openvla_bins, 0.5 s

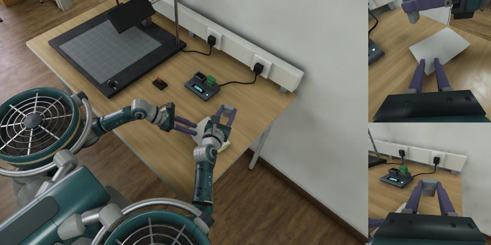R 160 -44 955, 42 -62 66, 91 33 -26, 35. L 37 26 1009, 83 32 45, -1 82 -57, 24. Camera 864, -3 -56 -83

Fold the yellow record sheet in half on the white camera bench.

128 128 128 128 128 128 101 162 102 145 128 103 91 76
